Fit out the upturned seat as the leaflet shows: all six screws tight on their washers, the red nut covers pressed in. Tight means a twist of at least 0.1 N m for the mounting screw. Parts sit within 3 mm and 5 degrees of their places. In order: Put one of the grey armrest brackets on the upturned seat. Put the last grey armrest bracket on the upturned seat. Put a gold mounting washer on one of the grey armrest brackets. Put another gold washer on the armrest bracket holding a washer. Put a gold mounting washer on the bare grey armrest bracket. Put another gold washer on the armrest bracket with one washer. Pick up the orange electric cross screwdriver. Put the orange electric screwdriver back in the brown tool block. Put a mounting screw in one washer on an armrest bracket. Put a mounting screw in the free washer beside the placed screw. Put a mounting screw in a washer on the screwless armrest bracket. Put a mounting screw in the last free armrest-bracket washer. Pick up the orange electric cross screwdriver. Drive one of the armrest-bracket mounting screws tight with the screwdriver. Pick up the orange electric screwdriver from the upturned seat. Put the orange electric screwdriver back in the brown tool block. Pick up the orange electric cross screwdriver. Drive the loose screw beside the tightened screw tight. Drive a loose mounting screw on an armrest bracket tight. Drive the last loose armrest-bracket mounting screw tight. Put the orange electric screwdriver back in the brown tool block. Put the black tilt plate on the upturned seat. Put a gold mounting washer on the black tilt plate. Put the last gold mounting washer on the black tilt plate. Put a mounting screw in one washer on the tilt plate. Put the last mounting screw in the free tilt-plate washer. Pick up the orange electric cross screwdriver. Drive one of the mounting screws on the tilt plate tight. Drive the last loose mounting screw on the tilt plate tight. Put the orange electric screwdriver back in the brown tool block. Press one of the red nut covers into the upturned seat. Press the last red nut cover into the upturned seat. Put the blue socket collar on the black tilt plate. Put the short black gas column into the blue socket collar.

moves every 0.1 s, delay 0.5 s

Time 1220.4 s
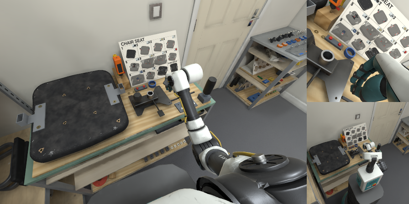C551 R523631378497600507456493590001t515538624i524554626m506554626r490541559l479540553e550624285 E480550

R479496496500483500500
R482496497500486501500
R486496497500490501500
R490496498500493500500
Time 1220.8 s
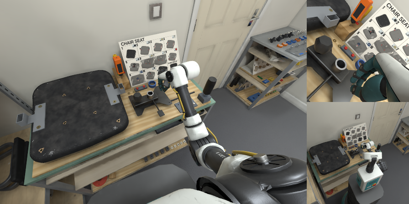C551 R514630377496600505435493575001t515538624i524554626m506554626r490541559l479540553e547622288 E480550

R495498498500496500500
hold
hold
hold
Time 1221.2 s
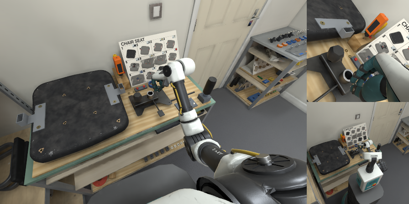C551 R506629376494600504420493559001t515538624i524554626m506554626r490541559l479540553e543621292 E480550

R499498499
B500500504
B500500515
B500500531
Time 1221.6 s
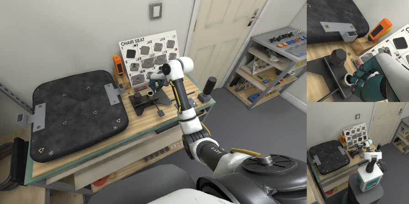C551 R507630381494600504417493555001t515538624i524554626m506554626r490541559l479540553e545622299 E480550

B500500546
Rt499505498 B500500557
B500500565
B500500568
B500500567
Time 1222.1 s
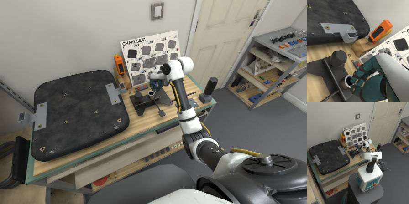C551 R503629375493600504416492554001t515538624i524554626m506554626r490541559l479540553e540620294 E480550

B500500561
B500500550
B500500538
B500500521
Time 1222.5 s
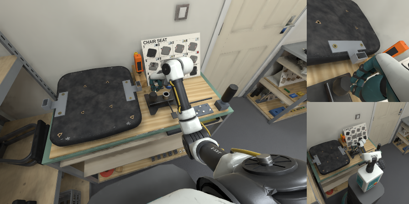C551 R499627381493600504415492552001t515538624i524554626m506554626r490541559l479540553e539618300 E480550

hold
hold
hold
hold
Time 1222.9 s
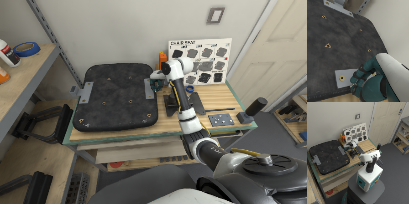C552 R501631378494600504416493553001t514538624i523554626m506554626r490541559l479540553e540622296 E480550

hold
R499501499
R500504498499500501500
R500508498498500502500
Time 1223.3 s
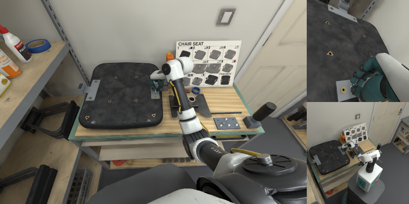C552 R504631378494600504417493555001t514538624i523554626m506554626r490541559l479540553e541622295 E480550

R501511499498500502500
R500512499498500502500t501506499
R500511499498500502500
R499508499
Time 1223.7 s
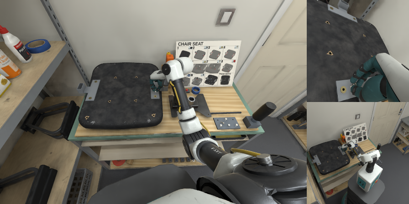C552 R503631378493600504417492555001t514538624i523554626m506554626r490541559l479540553e541622295 E480550

R499505499
R499501498500500501500
hold
hold
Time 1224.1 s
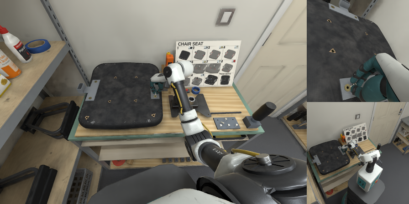C552 R504636377491600501417492555001t514538624i523554626m506554626r490541559l479540553e543623294 E480550

hold
R500499499
R499500499
R499501499
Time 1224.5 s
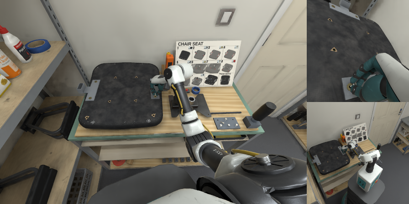C552 R503639377489599500417491555001t515538625i523554626m506554626r490541559l479540553e544623294 E480550

R499501499
R499501498
R499501498
hold
R499500499
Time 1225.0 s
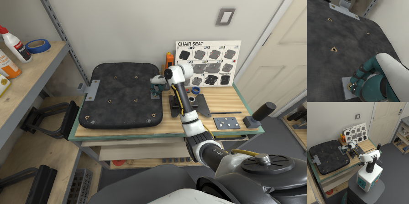C552 R503639377489599500417491555001t515538625i523554626m506554626r490541559l479540553e544623293 E480550

R499501499
hold
hold
hold
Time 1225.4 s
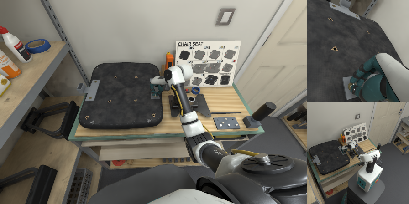C552 R503640377489599500417491555001t515538625i523554626m506554626r490541559l479540553e544624293 E480550

R500498499
R501499499
hold
hold
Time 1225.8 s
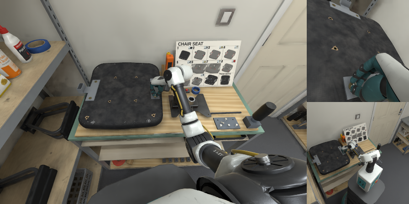C552 R503641377489599500417491555001t515538625i523554626m506554626r490541559l479540553e544624293 E480550

R499499499
R499500499
hold
R499500499
hold
R499500499
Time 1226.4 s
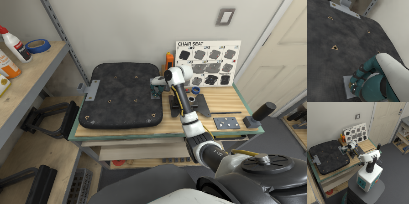C552 R504641377489599500417491555001t515538625i523554626m506554626r490541559l479540553e544624293 E480550

hold
hold
hold
hold
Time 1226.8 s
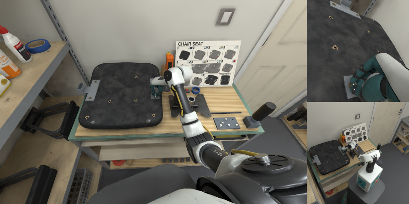C552 R504642377489599500417491555001t515538625i523554626m506554626r490541559l479540553e544624293 E480550

hold
hold
hold
hold
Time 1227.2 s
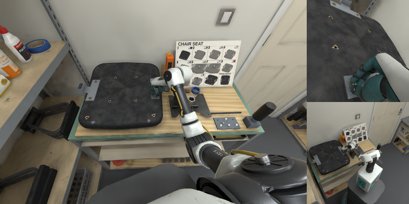C552 R503642378489599500417491555001t515538624i524554626m506554626r490541559l479540553e544624293 E480550

Rt501505498i499495498
Rt501502499i500498499m500499499
Rt500499500i500501500m500501500
Rt500498500i500503500m500502500
Rt500496500i500504500m500504500
Rt500489500i500512500m500511500r500500502l500500502
Rt500490500i500514499m500513499
Rt500493500i499508499m500508499
Ri500502500r500500502l500500502
hold
Ri500499500m501499500r500500502
Rr500500502l500500502
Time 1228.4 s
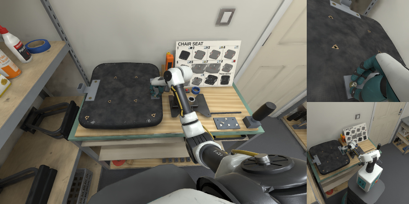C552 R504642378489599500417491555016t515531625i524563626m506562626r490541560l478540554e544624293 E480550

Rr500500502
R499497499r500500502
R499495499
R500493499r500499501l501499501
R500492498
R500493498
hold
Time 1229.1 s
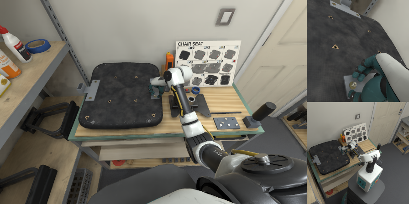C552 R503642378489599500417491555025t515526624i523567625m507567625r490541564l478540558e544624293 E480550

hold
R500497499t500501500
R500490499t500504499i500499500m500499500
R501483499500501499500t500506499i500498500m500498500r500500497l500500498
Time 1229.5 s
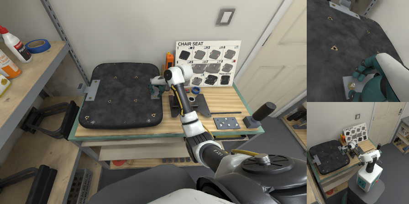C552 R504640378489599500417491555025t515526624i523567625m507567625r490541566l479539559e544623293 E480550

R509481498500507499500t500502500i500499500m499500500r501500500l500500501
R519484497500513499500t500504499i500498499m500498499r500500499l500500499
R525489497500516500500t500497500i501500500m500500501r500500502l500500501
R526493497500517499500t500497501i500500501m500500501
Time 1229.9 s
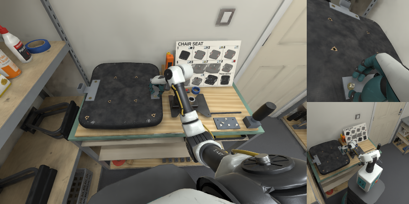C552 R504639377489599500417491555025t515527624i523567625m507567625r490540566l479539559e544623293 E480550

R526495498500518499500i500501501
R525496499500518499500
R526497499500518499500
R526497498501518499500
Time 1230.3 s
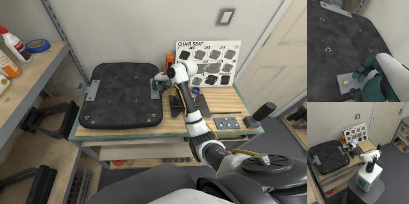C552 R509633377490599501424492565018t515531624i523565625m506565624r490540565l479539559e547623293 E480550

R527497497501518499500
R526497497500518499500
R526497497500518499500
R526498497500518498500
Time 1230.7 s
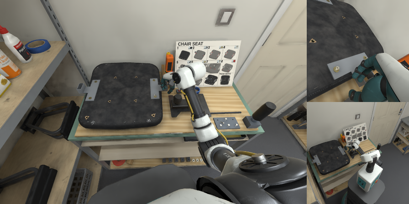C552 R520632377491600503443492582023t515528625i524566626m506566626r490540566l479539559e555624289 E480550

R526498497500518498500
R526497498500518499500
R526497498500518499500
R526498498500518499500
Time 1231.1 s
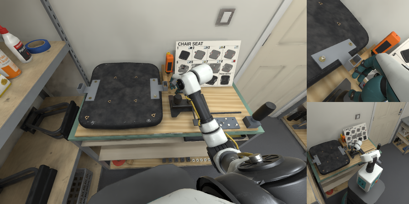C552 R532631376493600506465492594023t515528625i524566626m506566626r490540566l479539559e563624285 E480550

R526498498500518498500
R526497499500518498500
R524497500500516499500
R520497499500514499500
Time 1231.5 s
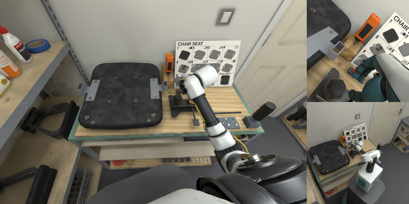C552 R543631376496600507490493599023t515528625i524566626m506566626r490540566l479539559e569623282 E480550

R515497499500511499500
R509498499500507499500
R504498499500504499500
hold
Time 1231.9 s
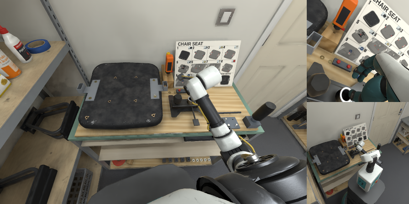C552 R554630375500600508516493599023t515528625i524566626m506566626r490540566l479539559e574622281 E480550

hold
B500500499
B500500491
B500500477
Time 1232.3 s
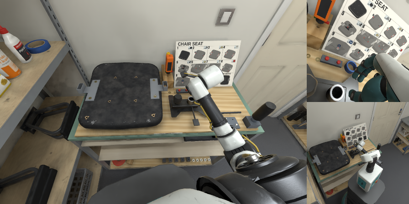C552 R560630375502600507529492595023t515528625i524566626m506566626r490540566l479539559e577620281 E480550

B500500461
B500500447
B500500438
B500500433
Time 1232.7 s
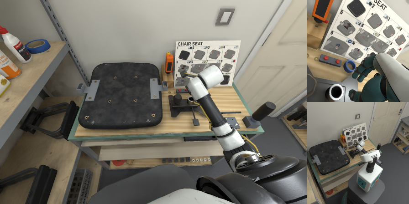C552 R561630375502600507530492595023t515528625i524566626m506566626r490540566l479539559e576620281 E480550

B499500432
B499500435
B500500444
B500500457
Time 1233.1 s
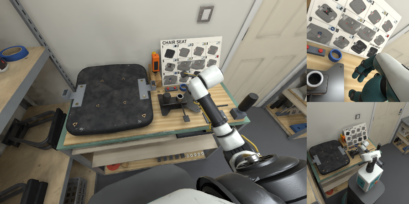C552 R563630373502600507532493594023t515528625i524566626m506566626r490540566l479539559e575621280 E480550

B500500473
B500500488
R499499500
hold
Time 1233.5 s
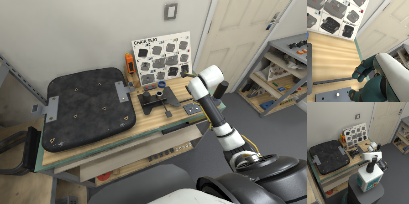C551 R567629377502600507532492594023t515528625i524566626m506566626r490540566l479539559e580620284 E480550

hold
hold
R500505500500501500500
R501513501500502500500
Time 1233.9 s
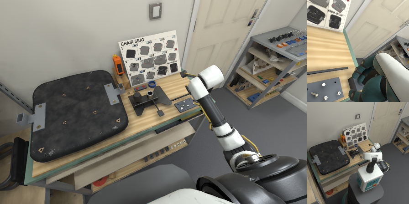C551 R561627372502600507530492595023t515528625i524566626m506566626r490540566l479539559e576618279 E480550

R503523501500503500500
R504529502500504500500
R506534502500504500500
R506535503500504500500
R505533502500503500500
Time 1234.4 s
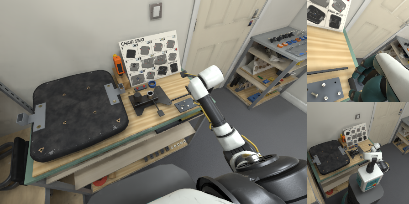C551 R561628373502600507530492595023t515528625i524566626m506566626r490540566l479539559e576619278 E480550

R503528501501502500500
R500521499
R499515499
R499507499
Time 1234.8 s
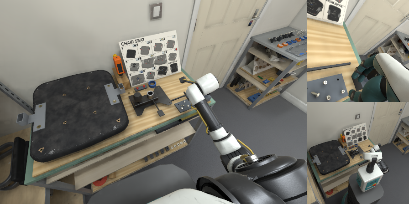C551 R563640374502600507535493593023t515528625i524566626m506566626r490540566l479539559e573621275 E480550

hold
hold
hold
hold
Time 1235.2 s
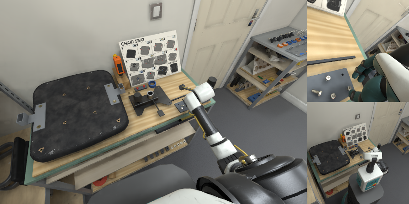C551 R565652374502600507538493592023t515528625i524566626m506566626r490540566l479539559e571624271 E480550

hold
R499498500
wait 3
R500500499
R501502498
R501505498
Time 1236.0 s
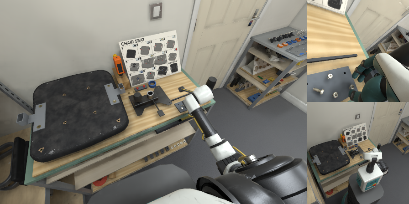C551 R565655374502600507538492592023t515528625i524566626m506566626r490540566l479539559e570624271 E480550

R501506499
R500505499
R500504499
R499503499
R499502500
hold
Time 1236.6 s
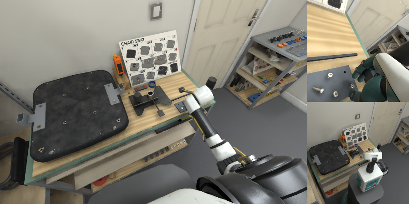C551 R565656374502600507538493592023t515528625i524566626m506566626r490540566l479539559e570625270 E480550

hold
hold
Rt500507500i500494500m500494500
hold
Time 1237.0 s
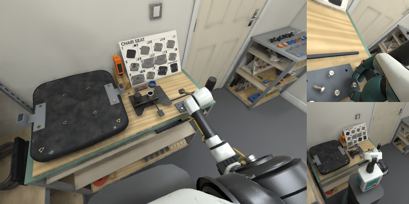C551 R565658374502600507538493592023t515528625i524566626m506566626r490540566l479539559e570625269 E480550

Rt500507500i500494500m500494500
Rt500506500i500494500m500494500
Rt500506500i500494500m500494500
Rt500506499i500493499m500494499
Rt500502499i500496499m500498499
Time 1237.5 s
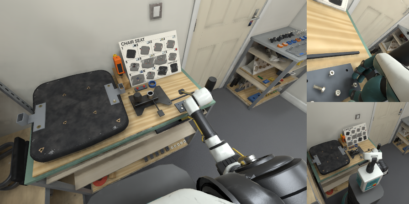C551 R565659374502600507538493592017t515531625i524563626m506563626r490540566l479539559e570625270 E480550

Rt500507497m500498498r500500499l500500499
Rt501508497i499498499r500500497l501500497
Rm500497499
Ri499497499r500500497
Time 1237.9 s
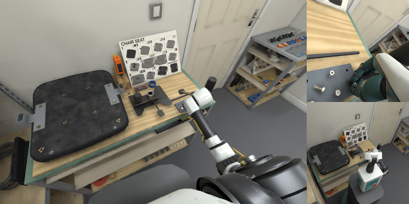C551 R565659374502600507538493592004t515537625i524556626m506556626r490540566l479539559e570625270 E480550

Rr500500497l500500498
hold
Rt501504499m500497499
Rt500501500i500499500m500499500r500500501l500500501
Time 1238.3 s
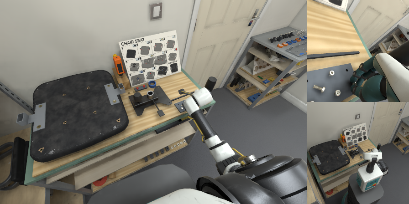C551 R565659374502600507538493592001t515539624i524555626m506556625r490540564l479539557e570625270 E480550

Rt500499500i500501500m500501500
Rt500497500i500504500m500504500
Rt500495500i500506500m500506500
hold
Rt500498500i500503500r500500501l500500501
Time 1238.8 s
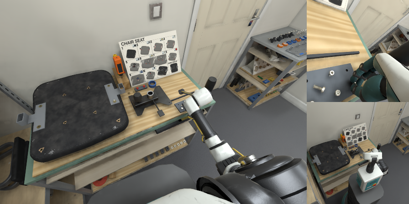C551 R565659374502600507538493592001t515539624i524555626m506556626r490540561l479539555e570625270 E480550

Rt500499500r500500502l500500502
R499499499
R499500499m500499499r500500502l500500502
R500501499r500500502
